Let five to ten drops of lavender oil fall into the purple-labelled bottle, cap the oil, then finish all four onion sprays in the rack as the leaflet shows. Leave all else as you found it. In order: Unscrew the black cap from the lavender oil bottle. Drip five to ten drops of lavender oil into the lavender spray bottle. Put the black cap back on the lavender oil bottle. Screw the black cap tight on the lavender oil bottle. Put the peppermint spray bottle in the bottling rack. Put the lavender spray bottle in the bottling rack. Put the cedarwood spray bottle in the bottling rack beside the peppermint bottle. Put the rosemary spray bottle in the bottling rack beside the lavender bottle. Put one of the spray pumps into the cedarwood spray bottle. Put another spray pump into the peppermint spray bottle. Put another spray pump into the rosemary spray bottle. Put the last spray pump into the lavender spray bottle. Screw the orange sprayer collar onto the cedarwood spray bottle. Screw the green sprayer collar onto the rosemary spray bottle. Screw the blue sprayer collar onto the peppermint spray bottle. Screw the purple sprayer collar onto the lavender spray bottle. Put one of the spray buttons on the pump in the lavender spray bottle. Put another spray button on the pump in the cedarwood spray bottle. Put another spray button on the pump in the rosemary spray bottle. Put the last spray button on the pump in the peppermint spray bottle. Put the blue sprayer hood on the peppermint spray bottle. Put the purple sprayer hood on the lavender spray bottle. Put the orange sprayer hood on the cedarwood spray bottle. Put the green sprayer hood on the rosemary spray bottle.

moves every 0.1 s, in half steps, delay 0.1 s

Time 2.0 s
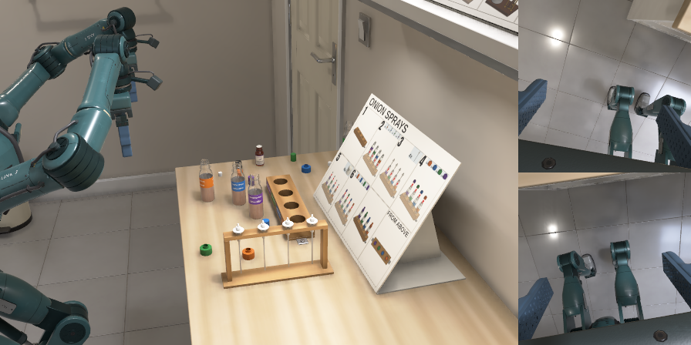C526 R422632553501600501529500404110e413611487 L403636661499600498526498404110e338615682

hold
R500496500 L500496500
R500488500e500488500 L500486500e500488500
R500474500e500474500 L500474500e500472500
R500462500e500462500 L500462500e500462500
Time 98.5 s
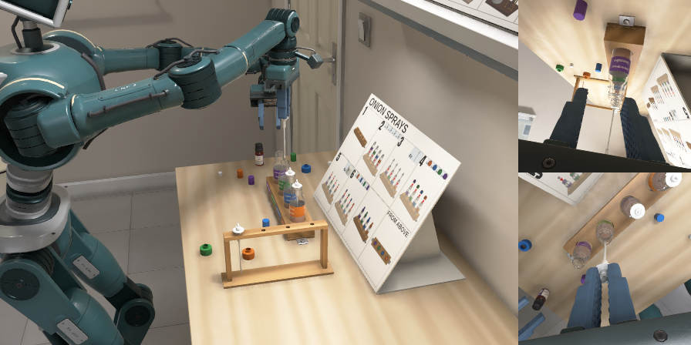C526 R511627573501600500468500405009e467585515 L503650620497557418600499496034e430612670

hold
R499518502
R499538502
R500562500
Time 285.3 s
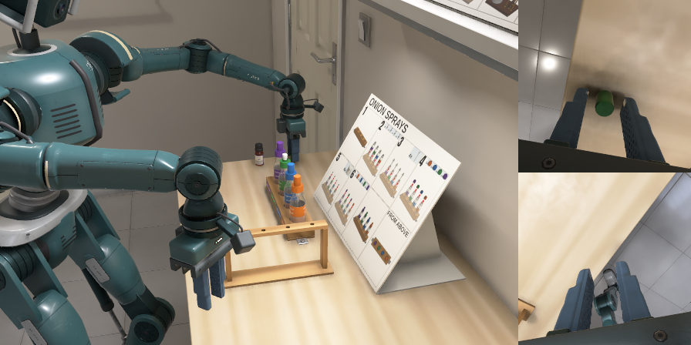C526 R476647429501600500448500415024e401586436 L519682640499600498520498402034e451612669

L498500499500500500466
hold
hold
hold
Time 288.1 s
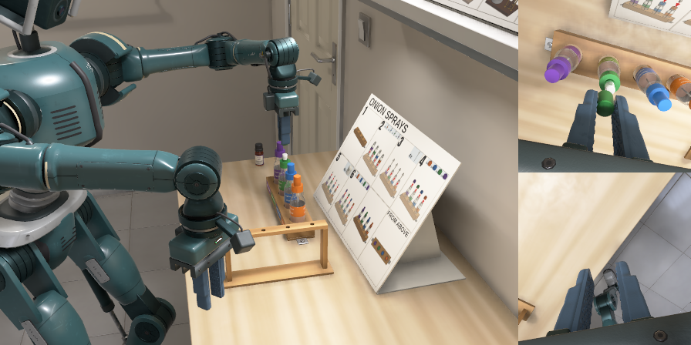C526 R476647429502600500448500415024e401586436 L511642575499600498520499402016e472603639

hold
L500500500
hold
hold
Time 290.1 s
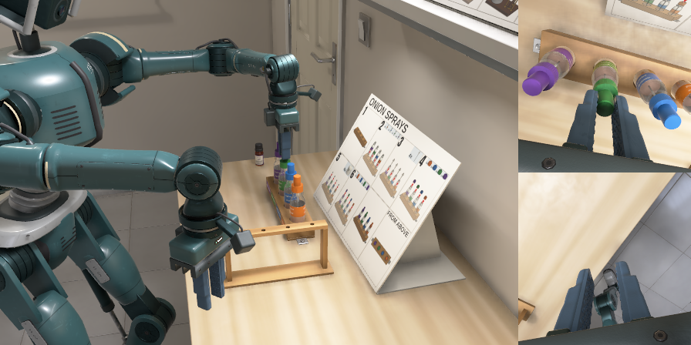C526 R476647429501600500448500415024e401586436 L511651574499600498520498402016e472607639

L500510500
L500512500
L500514500
L500500500
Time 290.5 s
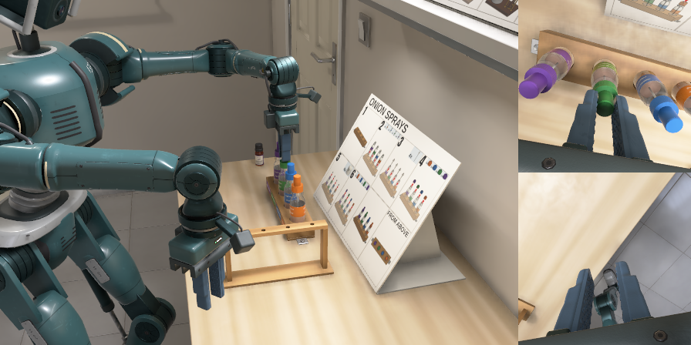C526 R476647429502600500448500415024e401586436 L511652574499600498520498402016e472607639

hold
hold
hold
hold
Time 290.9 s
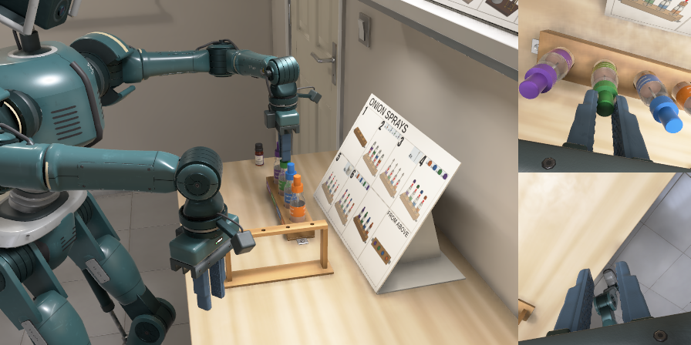C526 R476647429501600500448500415024e401586436 L511652574499600498520498402016e472607639

hold
hold
hold
L500500500500500500514
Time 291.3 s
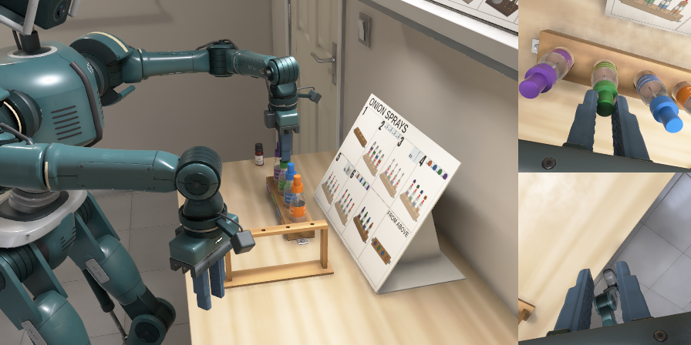C526 R476647429501600500448500415024e401586436 L511652574499600498520498402016e472607639

L500500500500500500513
hold
hold
L500488500
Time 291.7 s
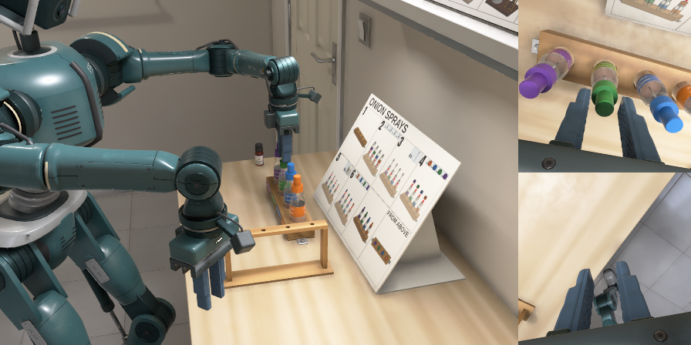C526 R476647429501600500448500415024e401586436 L511652574499600498520498402029e472607639

L500470500
L488452503500500500540
L468444508500500500540
L442454512500500500540
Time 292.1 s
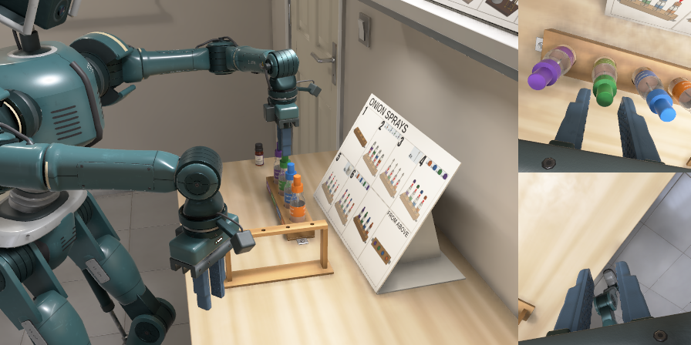C526 R476647429501600500448500415024e401586436 L509645575499600498520498402034e471604640

L413474515
L394490518
L388492518
L388490518
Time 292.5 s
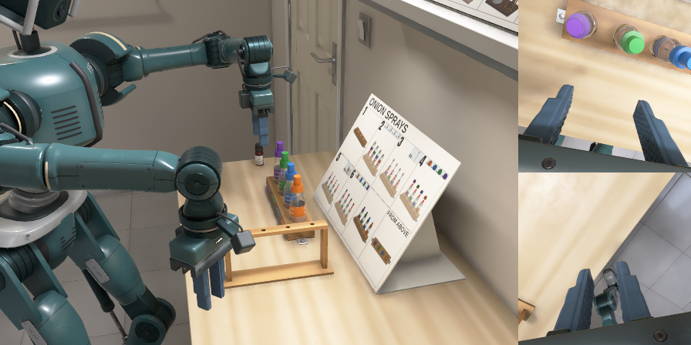C526 R476647429501600500448500415024e401586436 L494639577499600498520498402066e468603647

L388490518
L403492515
L427494511
L457498506
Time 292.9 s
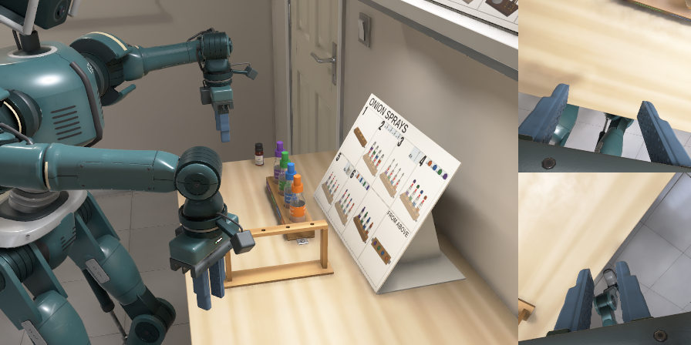C526 R476647429501600500448500415024e401586436 L472637581500600498520498402070e464603654

L482500503
hold
hold
hold
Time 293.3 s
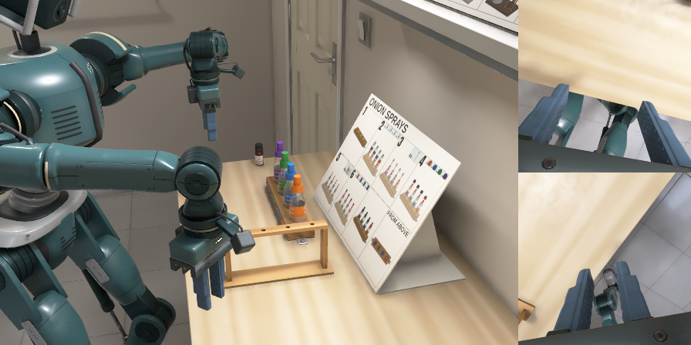C526 R476647429501600500448500415024e401586436 L466637582499600498520498402070e464603655

hold
hold
hold
hold
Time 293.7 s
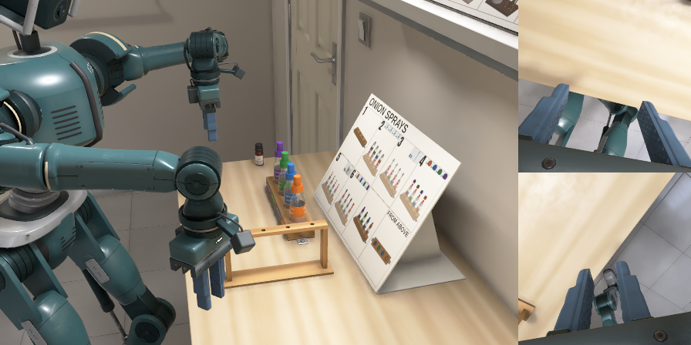C526 R476647429501600500448500415024e401586436 L466637581499600498520498402070e464603655

hold
hold
hold
hold
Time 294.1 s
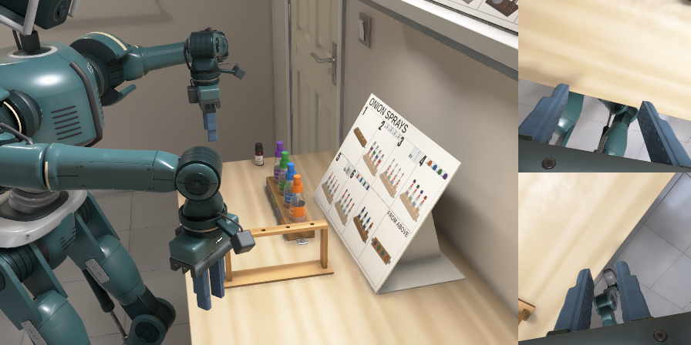C526 R476647429501600500448500415024e401586436 L466637581499600498520498402070e464603655

hold
hold
hold
hold
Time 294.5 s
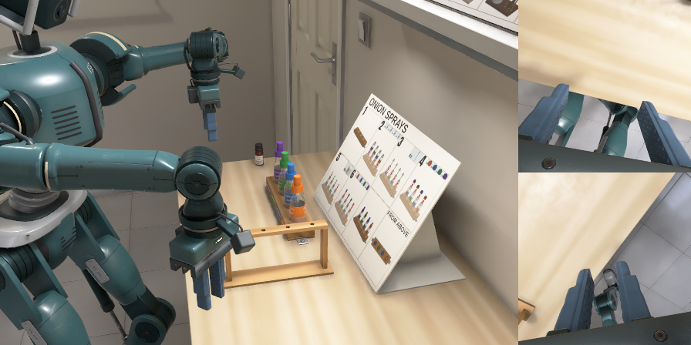C526 R476647429501600500448500415024e401586436 L466637581499600498520498402070e464603655

hold
hold
hold
hold
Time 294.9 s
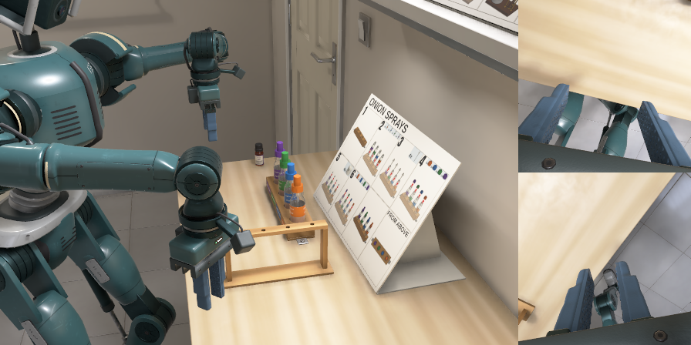C526 R476647429501600500448500415024e401586436 L466637581499600498520498402070e464603655

hold
hold
hold
hold
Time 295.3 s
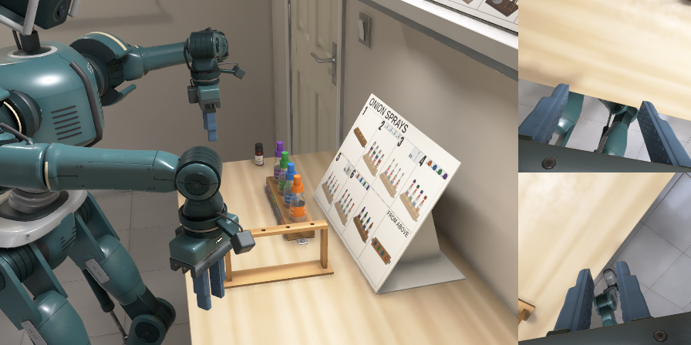C526 R476647429501600500448500415024e401586436 L466637581499600498520498402070e464603655

done
